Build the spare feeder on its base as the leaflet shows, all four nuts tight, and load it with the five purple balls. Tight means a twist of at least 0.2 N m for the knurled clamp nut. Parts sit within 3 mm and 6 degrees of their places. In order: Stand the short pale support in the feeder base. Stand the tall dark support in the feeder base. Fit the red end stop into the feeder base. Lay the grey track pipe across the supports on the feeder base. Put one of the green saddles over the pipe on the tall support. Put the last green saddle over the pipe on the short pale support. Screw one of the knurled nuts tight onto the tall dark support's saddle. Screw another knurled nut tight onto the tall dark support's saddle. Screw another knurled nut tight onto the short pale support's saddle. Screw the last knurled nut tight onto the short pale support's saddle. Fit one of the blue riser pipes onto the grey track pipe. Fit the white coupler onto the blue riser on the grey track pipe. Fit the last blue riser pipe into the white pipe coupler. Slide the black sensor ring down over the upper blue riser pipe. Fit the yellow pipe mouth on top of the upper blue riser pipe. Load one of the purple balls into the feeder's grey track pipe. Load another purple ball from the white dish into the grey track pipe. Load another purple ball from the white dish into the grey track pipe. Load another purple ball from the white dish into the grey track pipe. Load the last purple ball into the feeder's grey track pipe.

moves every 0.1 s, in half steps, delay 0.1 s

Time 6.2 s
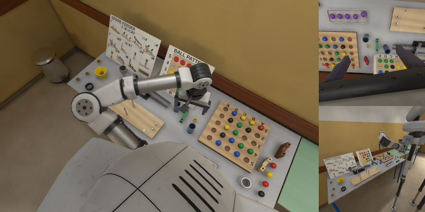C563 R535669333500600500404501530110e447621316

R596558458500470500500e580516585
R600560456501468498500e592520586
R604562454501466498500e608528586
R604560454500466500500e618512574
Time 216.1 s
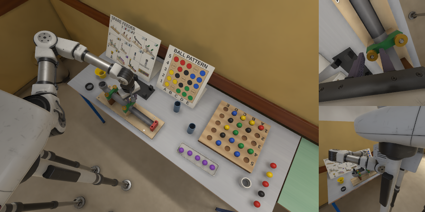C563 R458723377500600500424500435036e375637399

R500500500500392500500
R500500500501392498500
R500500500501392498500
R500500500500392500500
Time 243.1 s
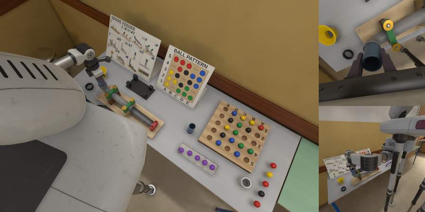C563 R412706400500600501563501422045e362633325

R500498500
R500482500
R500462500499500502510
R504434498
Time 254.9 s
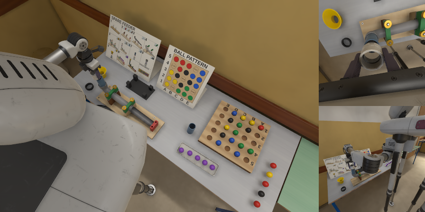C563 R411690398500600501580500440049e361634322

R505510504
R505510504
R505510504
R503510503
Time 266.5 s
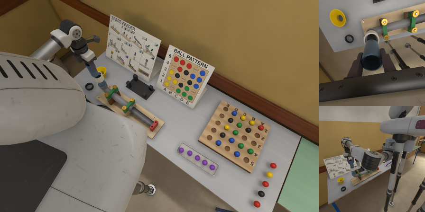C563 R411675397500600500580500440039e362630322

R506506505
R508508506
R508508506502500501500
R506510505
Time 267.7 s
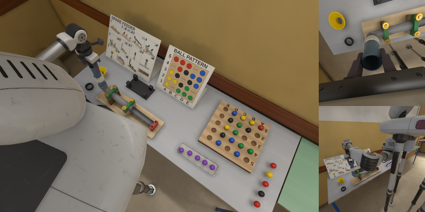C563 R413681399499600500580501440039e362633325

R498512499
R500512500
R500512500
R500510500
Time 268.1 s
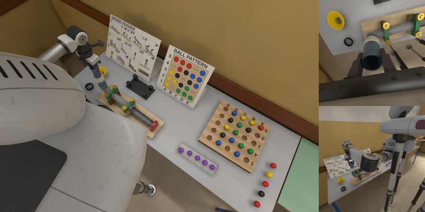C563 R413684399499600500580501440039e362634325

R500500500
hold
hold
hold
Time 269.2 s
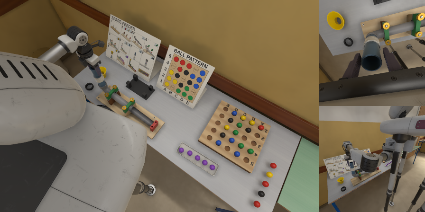C563 R413684399499600500580501440058e362634325

R500486500
R500464500499500502516
R495436503
R489412507
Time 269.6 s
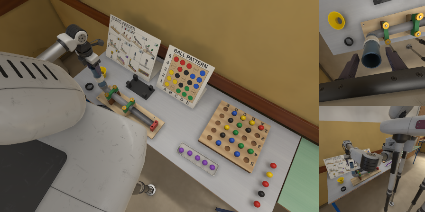C563 R413679399499600500580501440074e363630325

R469422518
R443454530
R420502542498500499500
R406544549
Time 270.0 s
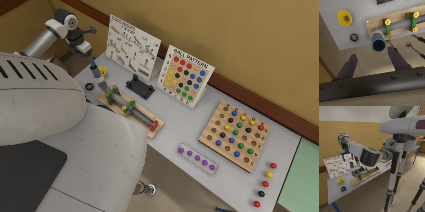C563 R404665404499600500580501440074e364627325

R408576550
R417594545
R432608537
R444620529503500500500
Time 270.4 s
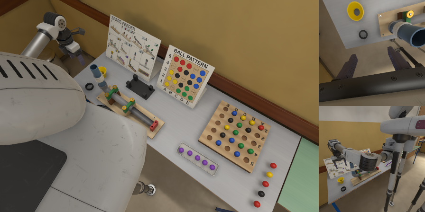C563 R386681414500600499580500440074e362638328

R461628522
R474634515
R485636508
R490636505
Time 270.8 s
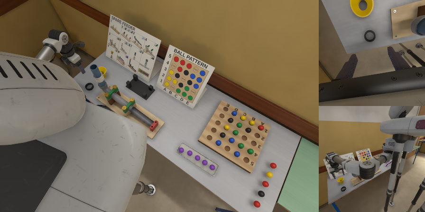C563 R378704418500600500580500441074e361648329

R495624503
R499608502
R502582501e504548501
R500554500
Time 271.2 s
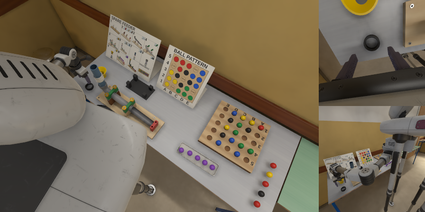C563 R376733418500600500581500441074e362663330

R500528500500502500500
R500510500
R500502500500500500500
hold
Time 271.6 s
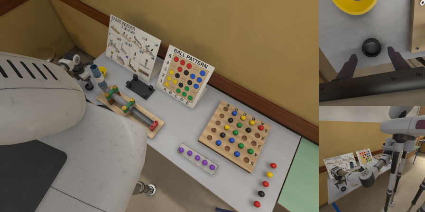C563 R376738418500600500580500440074e362665330

R500500500
R500508500
R498520499
R496536499
R496548499
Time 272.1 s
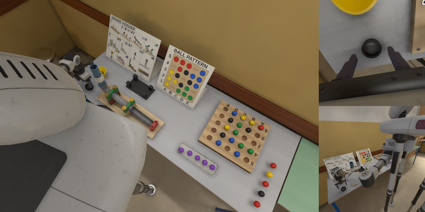C563 R376741418500600500580500440074e362667331

R498546499
R498534499
R498518499
hold
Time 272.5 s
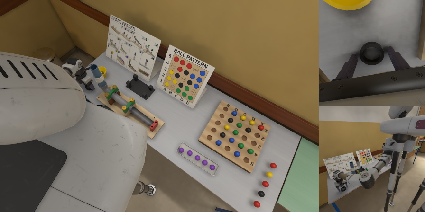C563 R375749418500600500580500440074e363671331

hold
R500500500500500500460
R500500500500500500460
R500500500500500500460
hold
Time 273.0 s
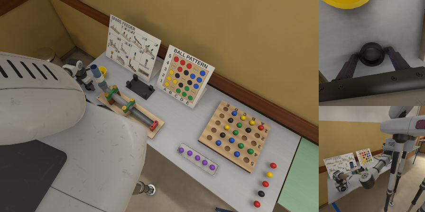C563 R375750418500600500580500440074e363671331

R500500500500500500460
R500500500500500500490
R500500500500500500490
R500500500500500500490
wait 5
R500482500
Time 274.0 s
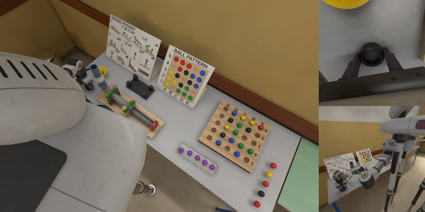C563 R375750418500600500580500440055e363671331

R500460500
R499428502
R500402500
R501384498
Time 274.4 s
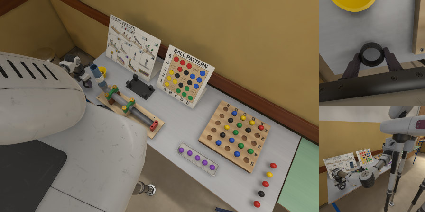C563 R376736418500600500580500440055e362663330

R503378497e494444492
R504376495
R507378495
R508376494
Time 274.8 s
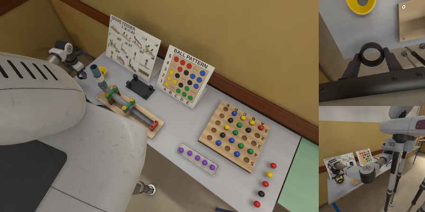C563 R377710417500600500580500440055e361651328

R512378492
R520380486
R530384480
R544398469
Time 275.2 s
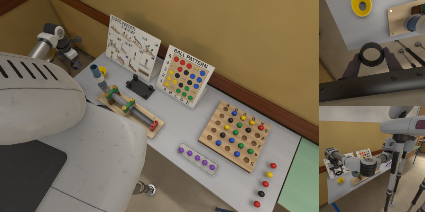C563 R381685414500600500580500440055e362638326

R562416458
R578438445
R587456437
R583476439
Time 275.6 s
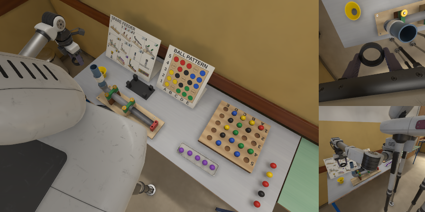C563 R397670404500600500580501440055e363629321

R572492448
R554500464
R534502479
R515504489500498500500
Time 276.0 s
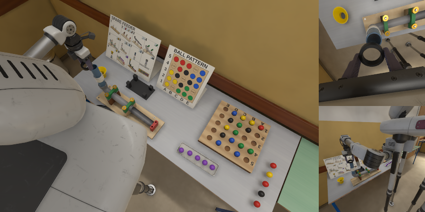C563 R408669395500600500580500440055e363627319

hold
hold
hold
R503500503
R506502505
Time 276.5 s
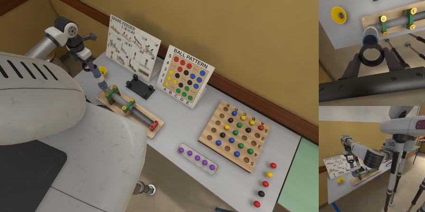C563 R409670395500600500580500441055e363627319

R506504508
R506504508
R508504509
R508502509
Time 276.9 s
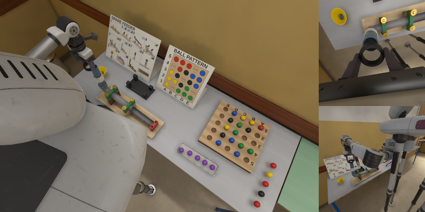C563 R410670396500600500580500441055e363627321

R508502509
R506504508499500502500
R506506508
R506506508
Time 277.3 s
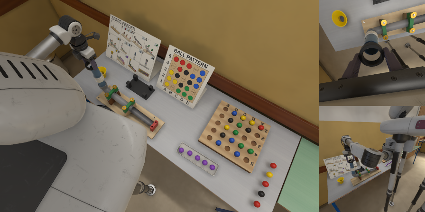C563 R412671398499600499580500441055e364627324

R505506507
R505508504
R502510501
R502512501
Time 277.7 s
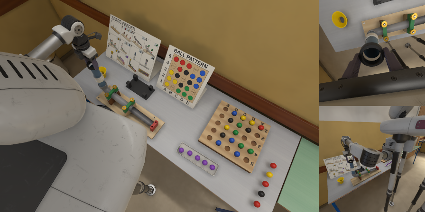C563 R413672399499600499580500441055e364627325

R500512500
R500512500
R500510500
R500506500
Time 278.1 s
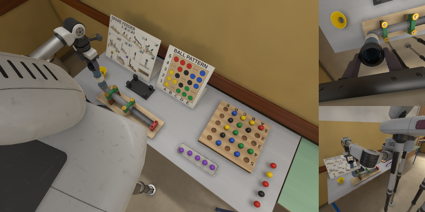C563 R413675400499600499580500440055e364628325

hold
hold
R500512500
R500526500
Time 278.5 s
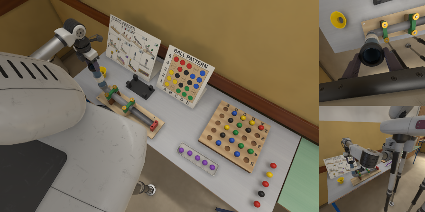C563 R413676400499600499580500441055e364629325

R500538500
R500542500
R500544500
R500540500
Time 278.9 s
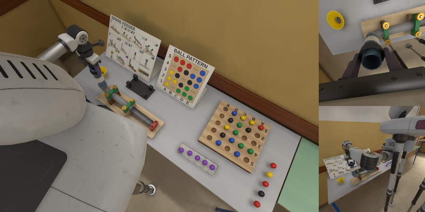C563 R413685400499600499580500441055e363633325

R500532500e495526503
R501524498498500499520e496518502
Re499508502
R500504500
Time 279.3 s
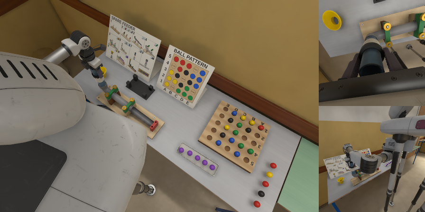C563 R413690399499600498581500441055e362636326

hold
hold
hold
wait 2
R500482500
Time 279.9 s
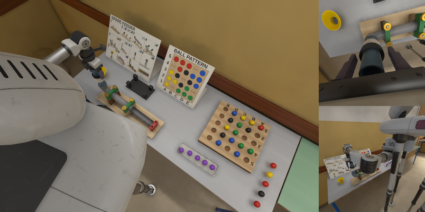C563 R413690400499600498580500441075e362636326

R500460500
R499432502
R499412502500500500525
R499412507
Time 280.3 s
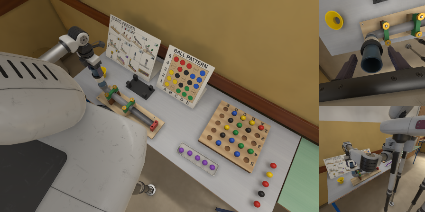C563 R413680400499600499580500441075e363630326

R503428515
R504468535
R506508555
R505546572
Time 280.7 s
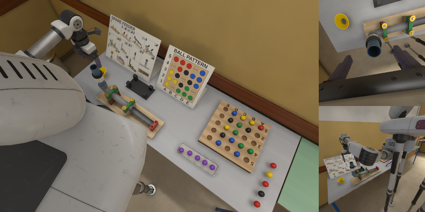C563 R413669405500600499580499440100e366626332

R503572581
R494586584503500500500
R483590585
R470590579
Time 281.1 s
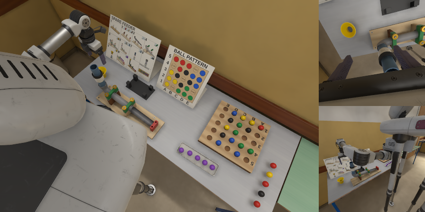C563 R413683421500600499580499441100e370634345

R458590575
R449592567
R443594559
R449602546503502500500
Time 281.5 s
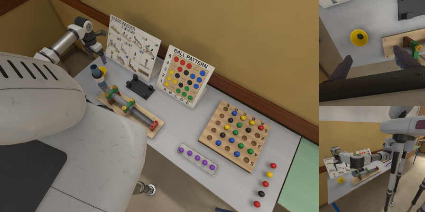C563 R405699435500600499581499441100e372642351

R462608533
R476602519
R487588510
R495564503
